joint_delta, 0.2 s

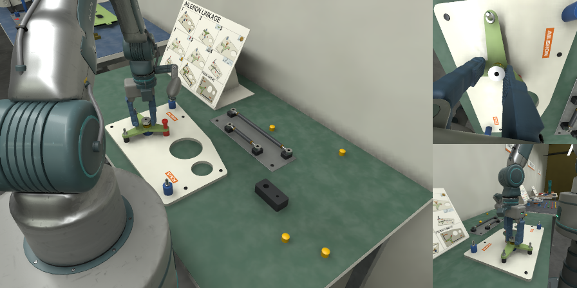R joints -50 51 103 0 26 165, 378 420 52, 0 0 -100, 91 -42 0, 38. Torso joints 355. Base. Camera -3 -411 684, 47 61 -64, 79 -62 -1

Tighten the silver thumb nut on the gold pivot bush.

R502505487501509342500 B500500500
